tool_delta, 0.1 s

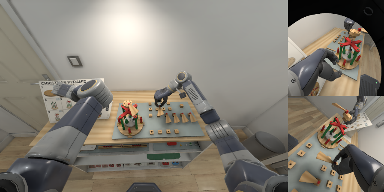R 104 484 437, 0 100 1, -100 0 -2, 0, tips 16 37 123, 16 56 125, 7 45 63, -10 43 56, -22 41 51. L -252 468 380, 44 79 -43, -70 0 -71, 28, tips 15 -25 125, 24 -69 125, 7 -68 126, -10 -40 66, -22 -39 60. Base. Camera 620, 0 67 74, 100 0 0

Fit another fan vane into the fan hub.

R503512459500500502500t502513495i502486495m500500500r500500500l501499501 L500500500500500500501t500500500r500500500l500500499 B500500500
